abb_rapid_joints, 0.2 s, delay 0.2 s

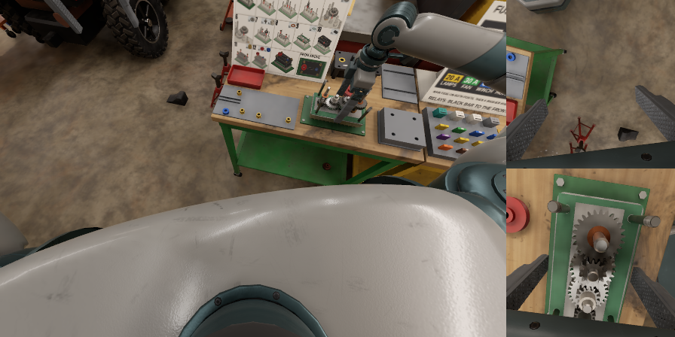R joints 71 70 -77 118 82 -88 -19, 494 -408 50, 0 0 -100, -91 41 0, 120. L joints 107 39 -90 85 -78 102 -133, 657 267 294, 0 0 -100, 0 100 0, 128. Torso joints 684. Head -10 69. Camera 110 -11 556, 35 -6 -93, -17 -98 0
T_ROB_R: MoveAbsJ [71.1,70.4,-77.1,118.1,82.1,-88.4,-18.7], vmax, fine, tool0;
T_ROB_R: g_MoveTo 120.3;
T_ROB_L: MoveAbsJ [107.1,39.4,-89.6,85.1,-77.7,102.2,-132.8], vmax, fine, tool0;
T_ROB_L: g_MoveTo 128.0;
Set_torso [683.8];
Set_head [-10.1,68.8];

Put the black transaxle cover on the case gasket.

T_ROB_R: MoveAbsJ [73.0,70.6,-75.9,118.6,84.1,-90.8,-18.5], vmax, fine, tool0;
